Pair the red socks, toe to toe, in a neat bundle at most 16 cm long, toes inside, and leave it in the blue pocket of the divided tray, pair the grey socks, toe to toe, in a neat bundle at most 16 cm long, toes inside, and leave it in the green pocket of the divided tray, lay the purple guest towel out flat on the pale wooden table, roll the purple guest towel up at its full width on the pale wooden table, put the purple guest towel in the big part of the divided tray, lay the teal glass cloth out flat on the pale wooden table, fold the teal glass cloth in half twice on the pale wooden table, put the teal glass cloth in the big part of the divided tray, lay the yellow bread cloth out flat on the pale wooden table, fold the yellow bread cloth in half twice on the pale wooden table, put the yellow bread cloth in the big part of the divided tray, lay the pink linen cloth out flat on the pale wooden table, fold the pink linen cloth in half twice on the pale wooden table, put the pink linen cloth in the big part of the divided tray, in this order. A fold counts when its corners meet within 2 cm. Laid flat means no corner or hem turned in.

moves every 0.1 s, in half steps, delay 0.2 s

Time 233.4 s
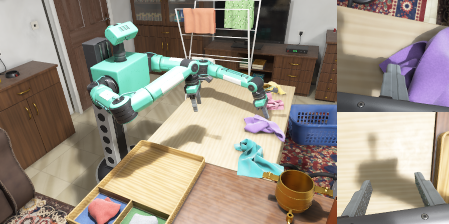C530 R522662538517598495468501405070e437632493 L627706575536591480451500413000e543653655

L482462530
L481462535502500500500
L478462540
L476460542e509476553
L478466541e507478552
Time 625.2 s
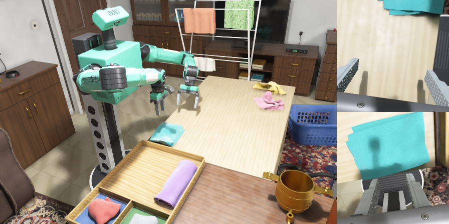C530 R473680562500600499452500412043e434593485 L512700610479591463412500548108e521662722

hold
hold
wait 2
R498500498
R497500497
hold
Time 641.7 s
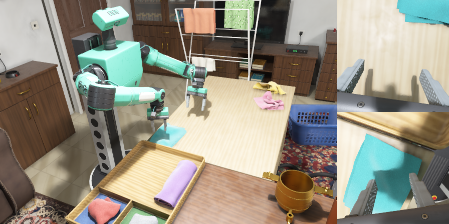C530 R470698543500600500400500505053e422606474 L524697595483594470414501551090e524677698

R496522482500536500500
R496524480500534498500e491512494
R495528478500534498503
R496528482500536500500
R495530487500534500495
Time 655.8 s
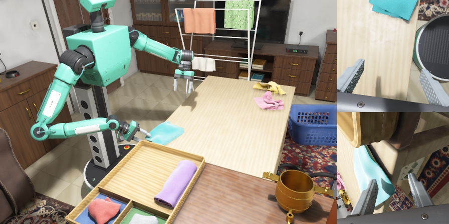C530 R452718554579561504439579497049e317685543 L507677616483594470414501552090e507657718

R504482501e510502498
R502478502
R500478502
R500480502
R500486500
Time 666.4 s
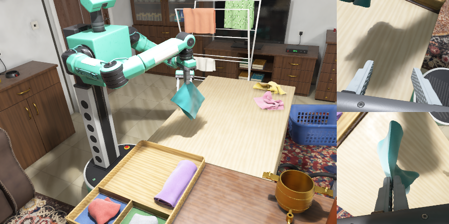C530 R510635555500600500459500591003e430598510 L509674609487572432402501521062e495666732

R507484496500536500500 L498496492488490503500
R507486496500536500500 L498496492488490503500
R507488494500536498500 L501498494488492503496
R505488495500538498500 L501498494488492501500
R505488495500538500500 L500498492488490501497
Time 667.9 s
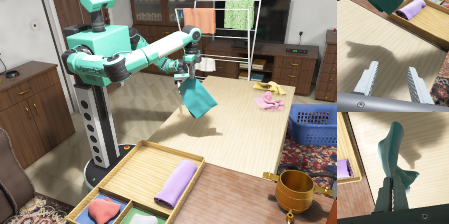C530 R517627552500600500553500585003e434593514 L510673603504547412400501496044e481678735

R501494496500536500500 L499496486489490498500e466538475
R503494495500538500500 L497494484489490498496e463540469
R503492497500536500500 L497494484489492498500e463538469
R503494497500536500500 L499498484489492498500e460538468
R502494498500536500500 L499498484489490498500e460536468
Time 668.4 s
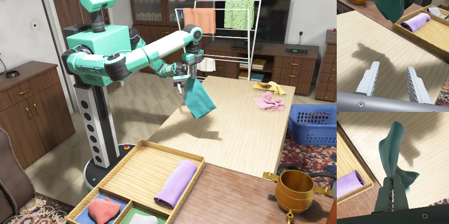C530 R519626551500600500578500563003e434592515 L510673599511538408401501488040e472687730

R502494498500536500500 L499496484487490499497e458534466
R502494498500536500500 L497496484487492499507e456532464
R502494498500536500500 L499496484489492498500e457530462
R500496500500530498500 L497498486492492500500e461526463
R500496500500520498500 L497498488494494499500e469520470
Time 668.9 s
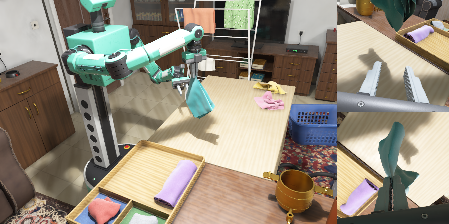C530 R520625550499600500594500535003e435591516 L511672595519528406402501481037e460696721

R498496500500512500500 Le482512481
L498498498498498500503
L498498500500500500500
L498496500500500500496
R498498500
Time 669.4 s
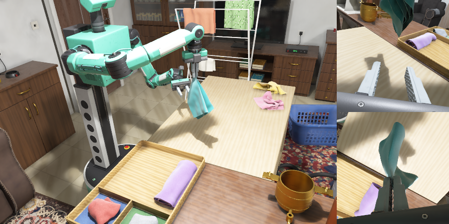C530 R520624550500600500597500522003e435591516 L510672593522524406403500477040e455699717

hold
hold
hold
hold
hold
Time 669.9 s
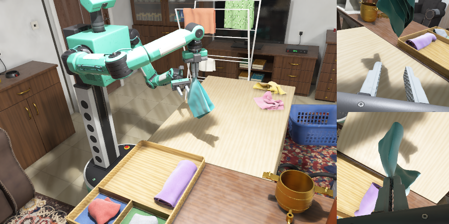C530 R520624550500600500597500523003e435591516 L510672593522524406403500477036e456699717

hold
hold
hold
hold
hold
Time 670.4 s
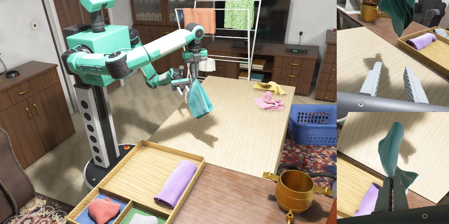C530 R520624550500600500597500523003e435591516 L510672593522524406403500477036e456699717

hold
hold
hold
hold
hold
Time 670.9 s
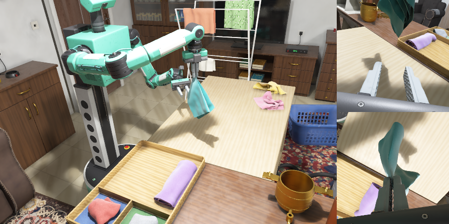C530 R520624550500600500597500523003e435591516 L510672593522524406403500477036e456699717

hold
hold
hold
hold
hold
hold
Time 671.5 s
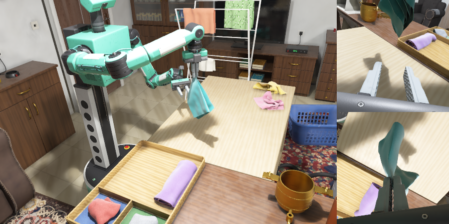C530 R520624550500600500597500523003e435591516 L510672593522524406403500477036e456699717

R498490500 L494492491495498497503
R498482500 L490486482491494496495e467520462
R498470500e502470510 L485480468487492495500e441530433
R498464500e498456511 L485476460482488494488e422532414
R496460501 L488472455480486492500e419526409
R496464501 L489472457480486492497e419520409
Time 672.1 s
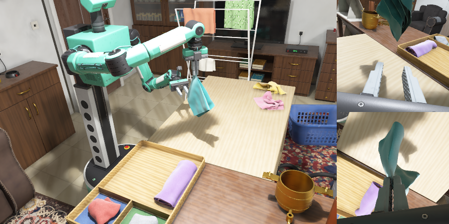C530 R521619550500600500597500522003e435585518 L509668587528515405404501472027e445704706

R498470500 L494472460480486492500e426510412
R498474502500498500500 L496474462480486494500e431504417
R497478503 L498474464482488492500e441498423
R498480500e499480506 L498474464482490492497e452494430
R498480498 L500474461484492493500
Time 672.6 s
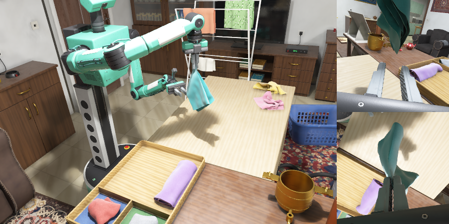C530 R521612550500600500597500524003e435581519 L507662576539496408408501461024e426706684

R498480498 L504474460484492493500
R498482502500502500500 L508476459484490491500
R500486502 L512480461484490491500
R498488502 L514478460484492491500
R497490503 L517478464484492493497
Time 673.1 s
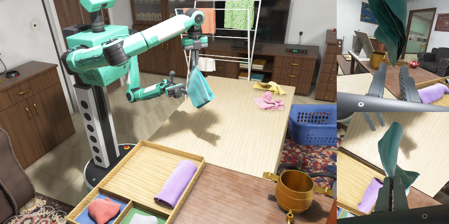C530 R521608549500600500597500523003e435577520 L509656566546480413412501453021e423705673

L516480470487492495500
L510486478491494496500
L504492489
hold
hold
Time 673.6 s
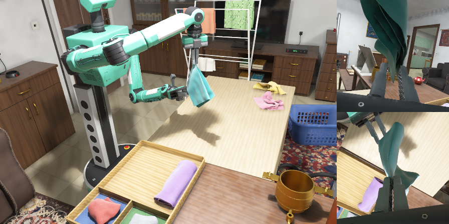C530 R520607549500600500597500523003e435577521 L513652558549469419415501448018e429703669

hold
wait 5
Le520502508
hold
L500496502e530502516
Le530500516
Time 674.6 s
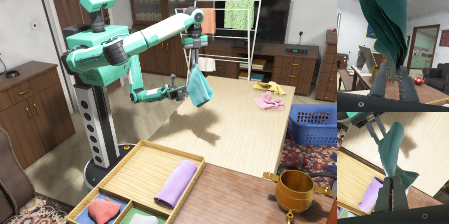C530 R520607549500600500597500523003e435577521 L512652558549470418414501448018e430704670

L500496500500500498500
L503496495
R497498503 L506494491
L509492486
L512490481498500500500
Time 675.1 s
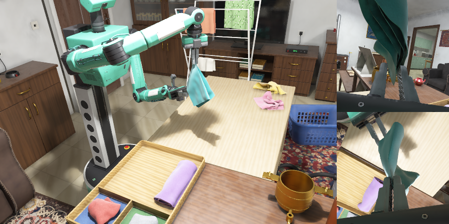C530 R520607550500600500597500523003e435577521 L513652557549469419415501448018e435704671

L512488481
L512488479
L512490479
L512492479
L511492483498500498500
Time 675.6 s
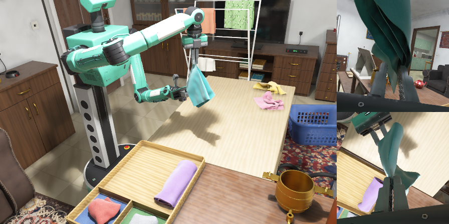C530 R520607550500600500597500523003e435577521 L517649551549469419414500448018e438702665

L507498486
L504506491495500497500
L502512491493500495500
L500514492493500495500
L500514492495500497500
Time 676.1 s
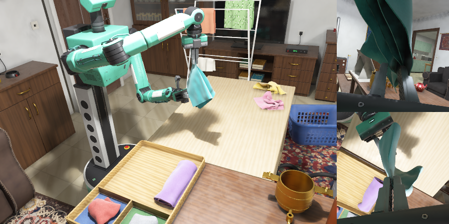C530 R520607550500600500597500523003e435577520 L519650547548465420415501448018e444700665

L500514492495500497500
L501514494495500497500
L501514494493500497500e544492515
L501512494493500497500e548490514
L503514493495500497500e546488513
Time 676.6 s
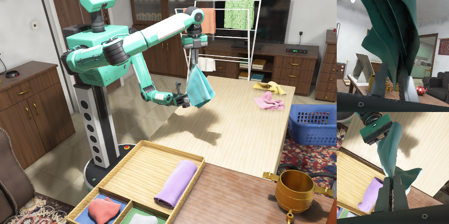C530 R520607550500600500597500523003e435577520 L519654544547459422415500448018e452699668

L501510494495500497500e539488508
L499508496495500497500e532490505
L500504498
hold
R498496502
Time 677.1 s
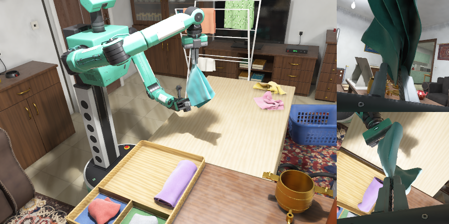C530 R520607550500600500597500523003e435577520 L520657543547455424415500448018e460697670

hold
hold
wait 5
L497498503500500500492
L494498501500500500482
L494498501
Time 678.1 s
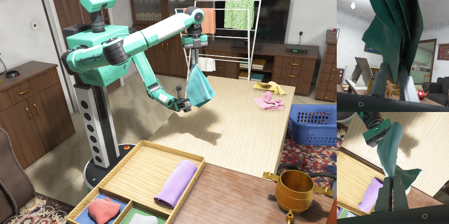C530 R520607550500600500597500523003e435577521 L520657543547455424415500448012e459698670

L495498503
hold
hold
hold
hold
hold
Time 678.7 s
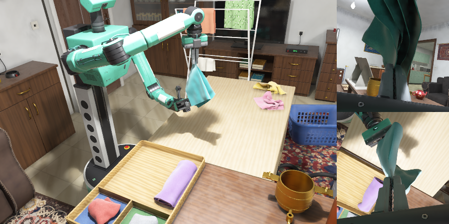C530 R520607550500600500597500523003e435577521 L519657543547455424415500448002e459698670

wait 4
R491500488501494496500 L499492504504504501500
R482502473503488493500 L500488508511510504500
R474502456504480489500 L501480512518514508500
R471500449505474487500 L501476514522518510500
R470500447507470486500 L503470516525520511500
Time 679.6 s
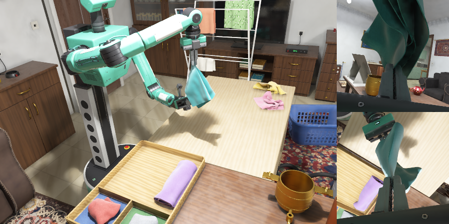C530 R518608545504600502595496531003e430578515 L520656544543463418412501453002e457699671

R473500449507470486500 L506470517527522511500e493496479
R481502457507470486500 L507468515527522511500e514490479
R485502466507470484500 L510466516527520511500e535482484
R489504476505472487500 L510464518529518510500e548478488
R488502480503474487500 L510462518530516506500e563472491
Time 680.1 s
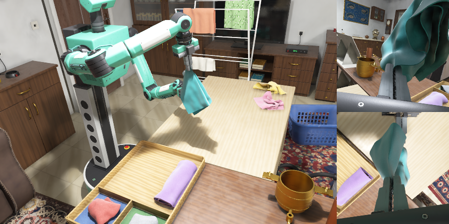C530 R512608532515598511582481554003e418584503 L522648548529487405405501470002e456698667

R488502484501474487500 L510460518531516504500e574466492
R489504486502476489500 L512458518531516504500e582456493
R491502488502476489500 L512456518531516504500e587450494
R491500488502476489500 L513456522531516504500e589444495
R492500490499476488500 L511456522531516504500e587436494
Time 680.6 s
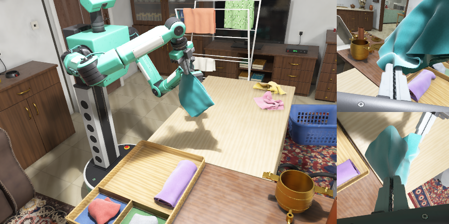C530 R509610527522596517565472571003e411589498 L525638552516515402401503484002e474688665

R492500491499476488500 L509454523531516504500
R493500495501476487500 L509454523531516504500
R495500497502476489500 L509454523531516504500
R498500498502476489500 L510456520531514504500
R498500500502476489500 L510456520531514504500
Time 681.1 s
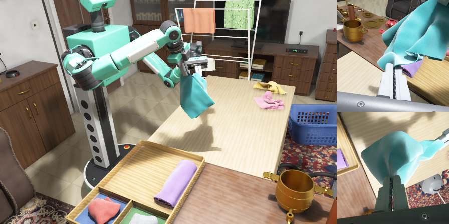C530 R508610524528593523545466582003e407592495 L528627557502542409400503499002e495671663

R499500504499478488500 L509454521531516502500
R501498506497478488500 L509450523530516498500
R504498511496480489500 L511450522531516493500
R507500515494482489500 L512452520531516493500
R508500519494482489500 L514450519531516493500
